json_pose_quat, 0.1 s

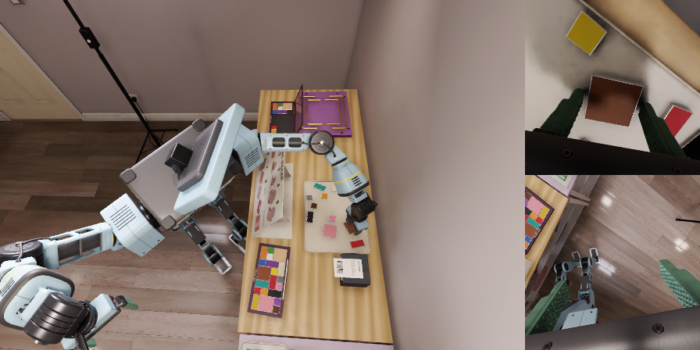R 358 -398 530, 0 0 -100, 0 -100 0, 110. L 571 448 22, 0 0 -100, 91 -41 0, 68. Base. Camera 690 -109 1310, -41 30 -86, 69 72 -7
{"right": {"position": [0.358, -0.398, 0.530], "rotation": [0.000, 1.000, 0.000, 0.000], "gripper": 0.110}, "left": {"position": [0.571, 0.448, 0.022], "rotation": [0.001, 0.841, 0.542, 0.000], "gripper": 0.068}, "base": [0.000, 0.000, 0.000]}

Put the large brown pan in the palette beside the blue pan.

{"left": {"position": [0.571, 0.449, 0.022], "gripper": 0.054}}
